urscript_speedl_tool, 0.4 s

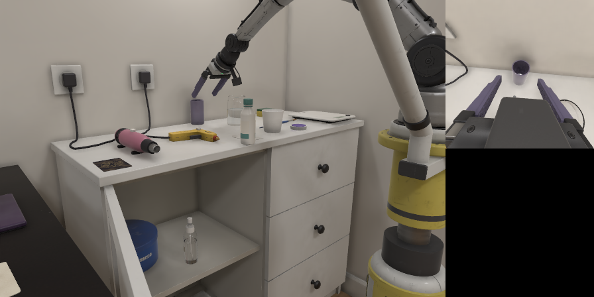R -65 97 1204, -46 69 56, 77 0 63, 80. Camera 583, 0 24 97, 100 1 0

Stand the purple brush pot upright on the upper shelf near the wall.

speedl(in_tool([0.003, 0.002, 0.140, 0.00, 0.00, 0.00]), a=5)
rq_move(1)
